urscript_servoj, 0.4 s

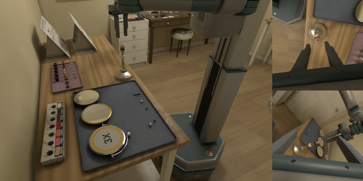R joints 75 86 -83 107 -22 73 -142, 435 -334 377, -10 94 -33, 61 32 72, 128. L joints 91 3 -87 94 -89 93 -147, 534 -109 290, 0 0 -100, 84 54 0, 45. Torso joints 807. Base. Camera 561 920 614, -9 -81 -58, -99 11 0
servoj([1.3165, 1.4958, -1.4511, 1.8664, -0.3809, 1.2768, -2.4735]) # right
rq_move(0) # right
servoj([1.5924, 0.0546, -1.5213, 1.6322, -1.5486, 1.6196, -2.5630]) # left
rq_move(165) # left
set_torso([0.807])
set_base([0.000, 0.000, 0.0000])

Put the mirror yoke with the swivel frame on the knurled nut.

servoj([1.3004, 1.4942, -1.4547, 1.8637, -0.3821, 1.2710, -2.4925]) # right
servoj([1.5810, 0.0541, -1.5288, 1.6306, -1.5604, 1.6123, -2.5648]) # left
set_torso([0.846])
